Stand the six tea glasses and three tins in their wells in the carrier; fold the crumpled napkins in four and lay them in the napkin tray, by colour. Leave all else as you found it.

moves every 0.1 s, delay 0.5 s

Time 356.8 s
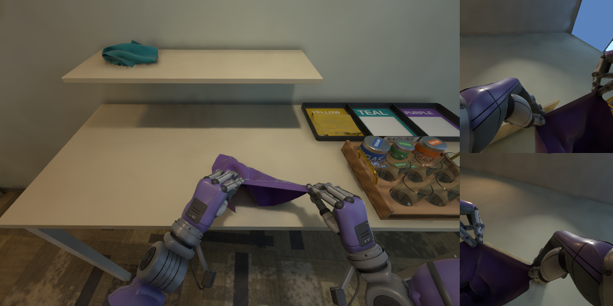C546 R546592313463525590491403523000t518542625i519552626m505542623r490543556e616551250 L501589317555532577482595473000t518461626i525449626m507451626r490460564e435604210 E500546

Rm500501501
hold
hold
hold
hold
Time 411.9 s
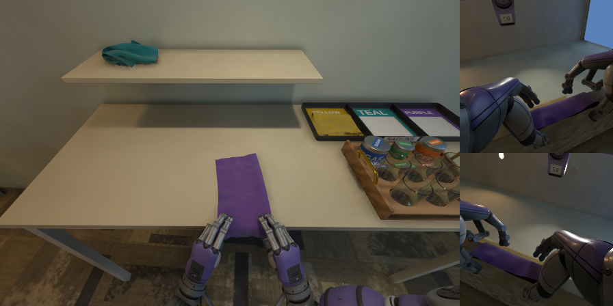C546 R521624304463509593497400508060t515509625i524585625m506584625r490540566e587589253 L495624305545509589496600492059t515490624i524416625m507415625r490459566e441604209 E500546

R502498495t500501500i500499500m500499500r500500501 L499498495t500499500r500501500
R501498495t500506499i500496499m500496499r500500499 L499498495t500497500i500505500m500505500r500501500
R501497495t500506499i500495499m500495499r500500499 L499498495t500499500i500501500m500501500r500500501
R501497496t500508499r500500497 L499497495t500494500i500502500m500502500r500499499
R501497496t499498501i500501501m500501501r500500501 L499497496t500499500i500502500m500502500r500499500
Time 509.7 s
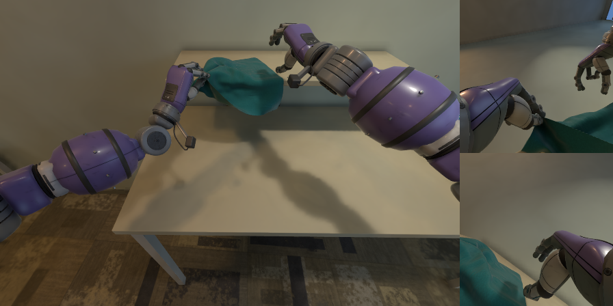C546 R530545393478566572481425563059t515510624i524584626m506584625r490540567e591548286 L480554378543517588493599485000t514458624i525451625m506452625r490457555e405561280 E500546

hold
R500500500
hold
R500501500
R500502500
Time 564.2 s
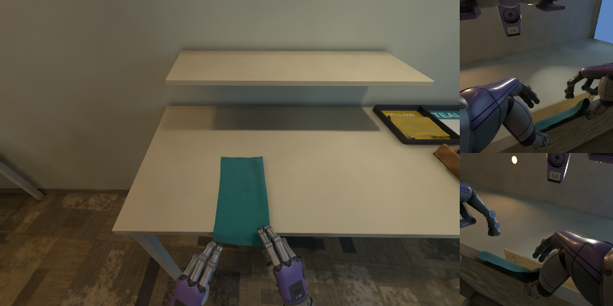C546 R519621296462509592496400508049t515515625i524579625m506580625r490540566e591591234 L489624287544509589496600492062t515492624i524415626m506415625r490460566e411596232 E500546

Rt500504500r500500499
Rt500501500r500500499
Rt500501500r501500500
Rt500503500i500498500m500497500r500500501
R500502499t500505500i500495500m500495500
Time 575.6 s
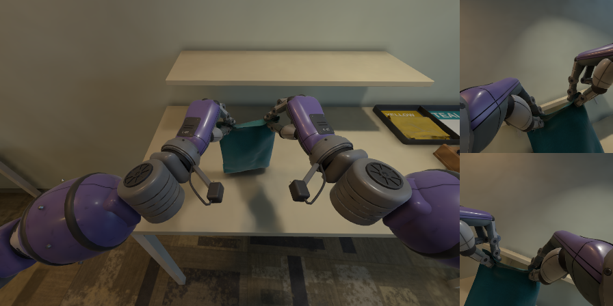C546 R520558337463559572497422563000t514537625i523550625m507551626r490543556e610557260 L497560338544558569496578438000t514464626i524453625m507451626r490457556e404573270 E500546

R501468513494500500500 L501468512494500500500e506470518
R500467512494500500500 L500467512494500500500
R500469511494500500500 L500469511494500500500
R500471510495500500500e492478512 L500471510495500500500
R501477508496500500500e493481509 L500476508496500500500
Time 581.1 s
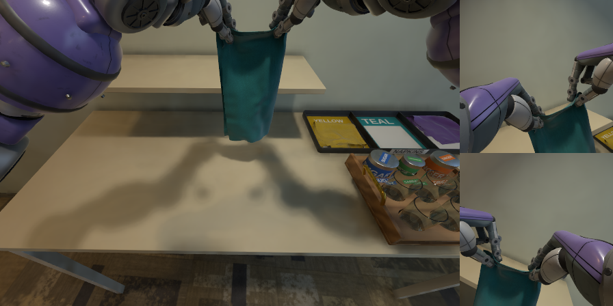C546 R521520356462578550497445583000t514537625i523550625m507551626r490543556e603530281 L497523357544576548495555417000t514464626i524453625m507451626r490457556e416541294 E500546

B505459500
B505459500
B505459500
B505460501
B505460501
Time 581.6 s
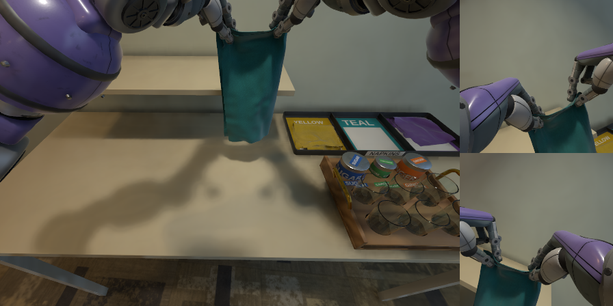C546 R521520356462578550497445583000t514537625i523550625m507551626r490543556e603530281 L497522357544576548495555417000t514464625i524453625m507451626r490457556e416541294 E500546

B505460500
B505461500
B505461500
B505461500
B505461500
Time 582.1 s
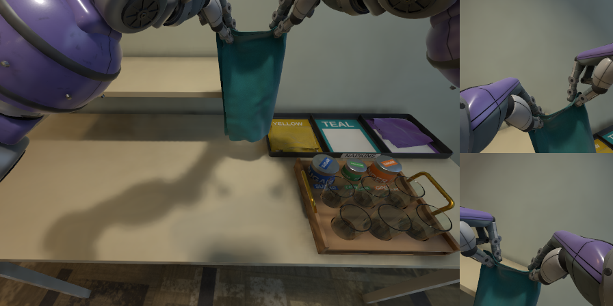C546 R521520356462578550497445583000t514537625i523550625m507551626r490543556e601530281 L497523357544576548495555417000t514464626i524453625m507451626r490457556e413541294 E500546

B505462500
B505463500
B504464500
B504464500
B504465500
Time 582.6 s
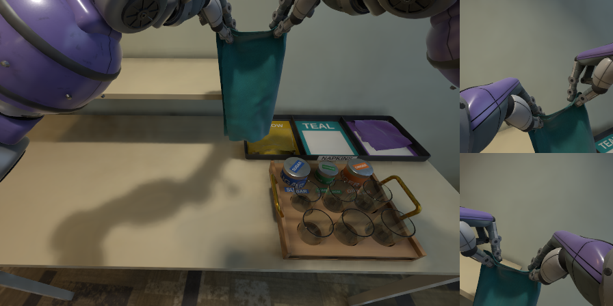C546 R521520356462578550497445583000t514537625i523550625m507551626r490543556e603530281 L497523357544576548495555417000t514464626i524453625m507451626r490457556e416541294 E500546

B504466501
B504467501
B504468500
B504468500
B504470500
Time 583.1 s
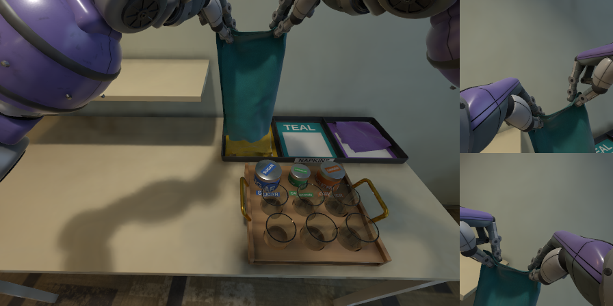C546 R521520356462578550497445583000t514537625i523550625m507551626r490543556e601530281 L497523357544576548495555417000t514464626i524453625m507451626r490457556e414541294 E500546

B504471500
B504473500
B503473500
B503475500
B503476500
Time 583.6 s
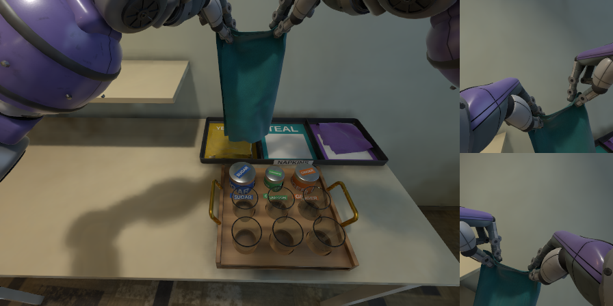C546 R521520356462578550497445583000t514537625i523550625m507551626r490543556e603530281 L497522357544576548495555417000t514464626i524453625m507451626r490457556e415541294 E500546

B503477500
B503479500
B502480500
B502482500
B502483500
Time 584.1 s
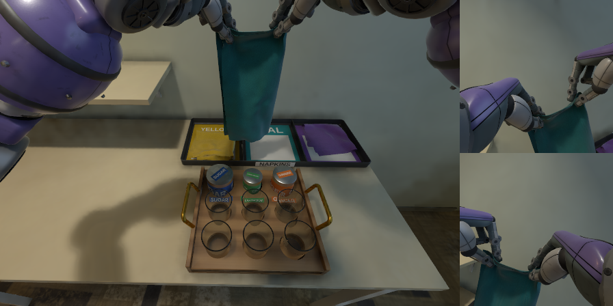C546 R521520356462578550497445583000t514537625i523550625m507551626r490543556e601530281 L497523357544576548495555417000t514464625i524453625m507451626r490457556e413541294 E500546

B502484500
B502486500
B502487500
B501489500
B501491501
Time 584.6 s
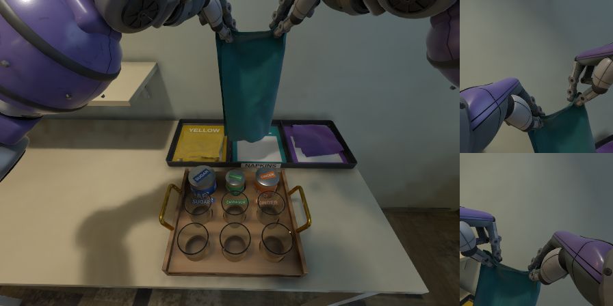C546 R521520356462578550497445583000t514537625i523550625m507551626r490543556e602530281 L497522357544576548495555417000t514464625i524453625m507451626r490457556e414541294 E500546

B501492500
B501494500
B501495500
B500497500
hold
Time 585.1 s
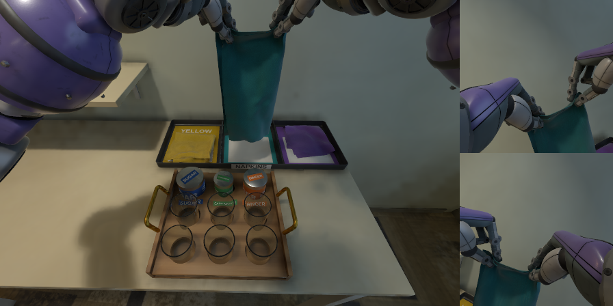C546 R521520356462578550497445583000t514537625i523550625m507551626r490543556e601530281 L497523357544576548495555417000t514464626i524453625m507451626r490457556e413541293 E500546

hold
hold
hold
hold
hold
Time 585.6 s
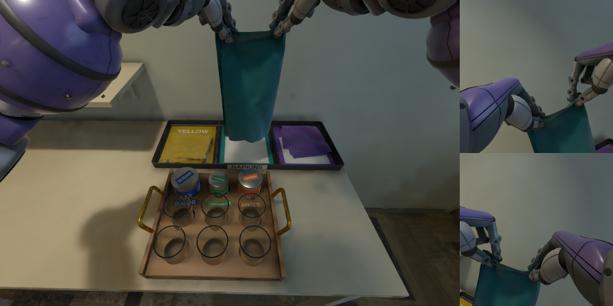C546 R521520356462578550497445583000t514537625i523550625m507551626r490543556e601530281 L497523357544576548495555417000t514464626i524453625m507451626r490457556e413541293 E500546

hold
hold
hold
hold
hold
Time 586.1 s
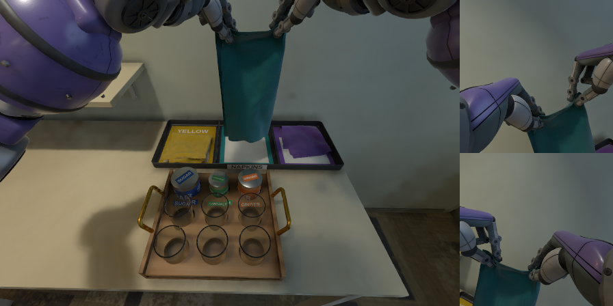C546 R521520356462578550497445583000t514537625i523550625m507551626r490543556e601530281 L497523357544576548495555417000t514464626i524453625m507451626r490457556e413541294 E500546

R500501500 L500501500
R500506500 L501506500
R501512499 L501512499
R502518499 L501518499
R502521499 L502522500
R502524499 L503524500
R502525499500501500500 L503524500
R502525499 L502524499
R502525500 L502524500500501500500
R502525503e503509494 L502524503e497511495
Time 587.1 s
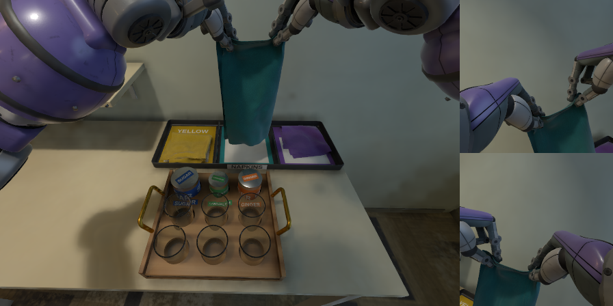C546 R521525356462578550497445583000t514537625i523550625m507551626r490543556e602533280 L498527356544576548495555417000t514464625i524453625m507451626r490457556e413544293 E500546

R502524507 L502523507e499509496
R502521511 L500521511e501509497
R501519514 L500520514e503509498
R500519516 L500518516e504508499
R500518517 L500517517501500500500e505507499
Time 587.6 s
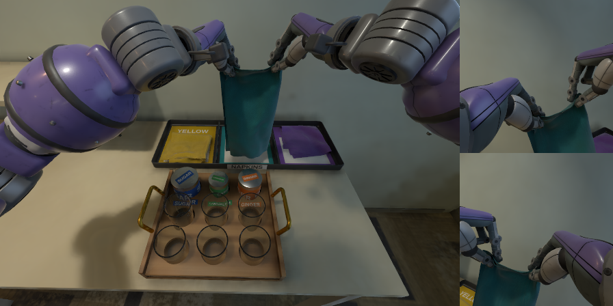C546 R522540356462578551498445583000t514537625i523550625m507551626r490543556e604541276 L499542356544576548495555417000t514464625i524453625m507451626r490457556e412553289 E500546

R500516518501500500500 L501516517e505506499
R501515518502500500500 L501516518502500500500
R500516518 L500517518
R500516518502500500500 L501517518501500500500
R500515518 L501515518502500500500
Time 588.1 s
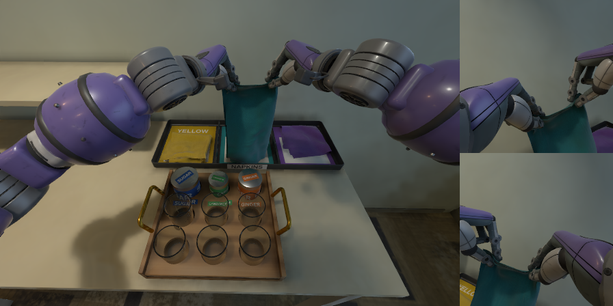C546 R523551363462578550498445583000t514537625i523550625m507551626r490543556e602545277 L499552363544576547495555417000t514464625i524453625m507451626r490457556e413558288 E500546

R501515518502501500500 L500516518
R501516518 L500516518
R501516518501500500500 L500516518502499500500
R501516518502500501500 L500516518
R501517518 L500516519502500500500
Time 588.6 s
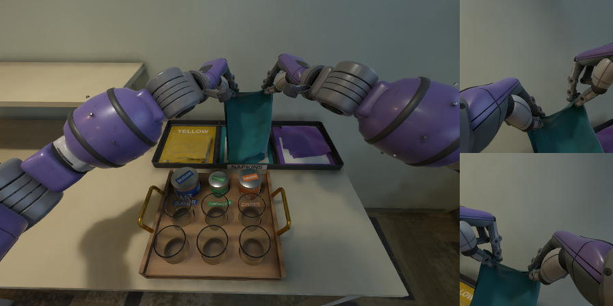C546 R523559372462577552497443582000t514537625i523550625m507551626r490543556e599549279 L500561372544575549494557418000t514464625i524453625m507451626r490457556e417561288 E500546

R500516518501500500500 L500516518
R500516518502500499500 L500517517502500500500
R501517518 L501517517
R501517517502500500500 L500517518501500499500e513501504
R500516517 L500516517502500499500e513500504
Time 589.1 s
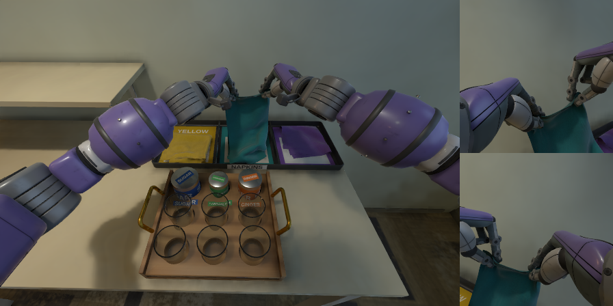C546 R523568382462575554498441581000t514537625i523550625m507551626r490543556e593554282 L500570383544574551495559420000t514464625i524453625m507451626r490457556e422564289 E500546

R500516517 L500516516e515502504
R501514515502501500500 L500514515e515502503
R501513513 L500512513501499500500e515501503
R500510510 L500509510
R500506508 L500507507501500500500
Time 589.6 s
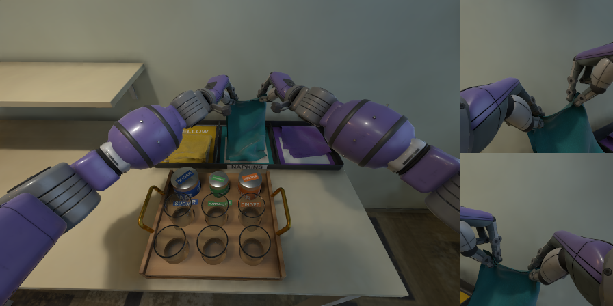C546 R524578393462574556497438579000t514537625i523550625m507551626r490543556e585559286 L500580394545572553495562421000t514464625i524453625m507451626r490457556e430565291 E500546

R500504504 L500504504
R500501501501500500500
R500500500
hold
hold
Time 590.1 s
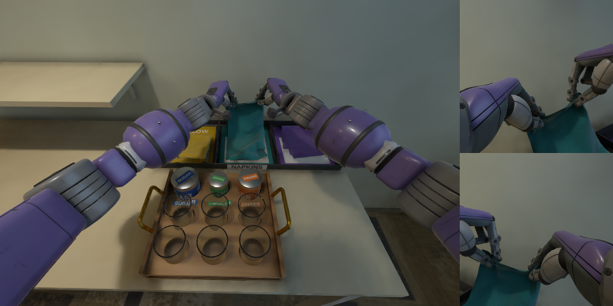C546 R524584400463573558498437578000t514537625i523550625m507551626r490543556e579561288 L500586400545571555495563422000t514464625i524453625m507451626r490457556e436565293 E500546

hold
hold
R499499499
hold
R500500500
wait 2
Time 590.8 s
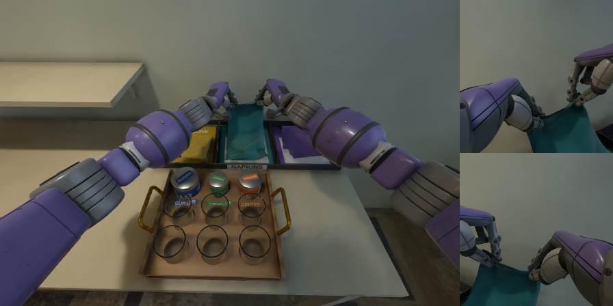C546 R524585401463572558498436577000t514537625i523550625m507551626r490543556e577562288 L500587401545571555495563423000t514464625i524453625m507451626r490457556e438565293 E500546

R501502497498500500500 L501502497498500500500
R502504493495500500500 L501504493496500501500
R502506489493500501500 L501506489494500501500
R501507486492500501500e514489498 L502507486492500500500
R500508484492500500500 L501508485492500500500
R501509483493500500500 L501509484492500500500
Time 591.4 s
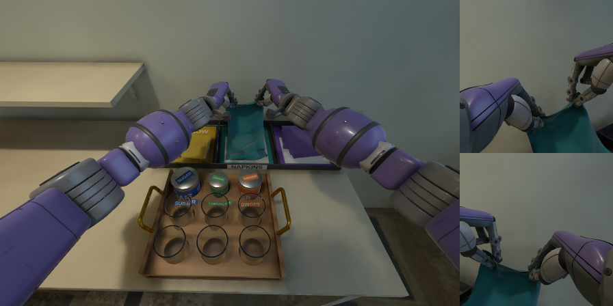C546 R523585401463572558498437577000t514537625i523550625m507551626r490543556e577562288 L500587401545571555495563422000t514464625i524453625m507451626r490457556e438565293 E500546

R500509483493499500500 L500508484493500500500
R500509483493499500500 L500508485493500500500
R500509483493500500500 L500509485493500500500
R500510483493500500500 L500509485493501500500
R500511485493500500500 L500510486493501500500
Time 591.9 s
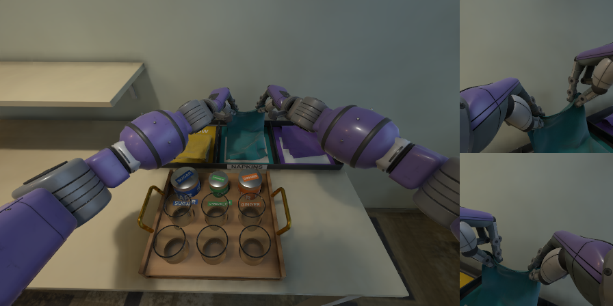C546 R524589392462580547499448586000t514537625i523550625m507551626r490543556e585558286 L501591393544578544495552414000t514464625i524453625m507451626r490457556e432565292 E500546

R499513486494500500500 L500510487493500501500
R500515487494500500500 L500512488493500501500
R500515487494500500500 L500513489493500500500
R499514488494499500500 L499514489493500500500e496498499
R499515489494499500500 L499514489494500500500e496498499
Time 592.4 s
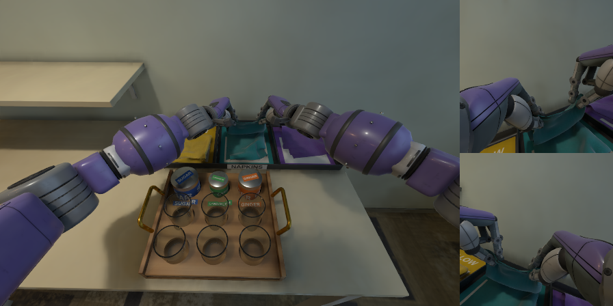C546 R524595383462585537499460592000t514537625i523550625m507551626r490543556e589557284 L501596384544583534494540409000t514464625i524453625m507451626r490457556e427565291 E500546

R500516490496500500500 L500514491495500500500
R500517491497500500500 L500515492496500500500
R500515493497500500500e501502499 L500513493496500500500
R500512495497500500500 L500511494497500500500
R500510496498500500500 L500509495498500500500
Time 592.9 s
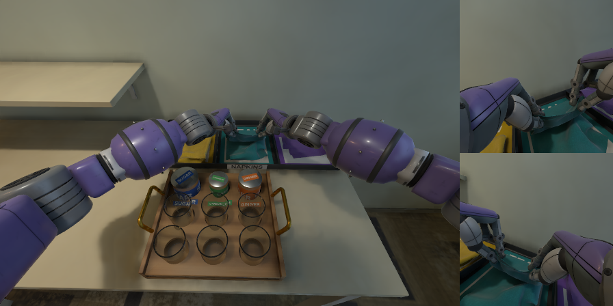C546 R524603375462588527498470595000t514537625i523550625m507551626r490543556e591557282 L501604378544587523495529404000t514464625i524453625m507451626r490457556e425565290 E500546

R501507497499500500500 L500506496498500500500
R500504498499500500500
hold
hold
hold
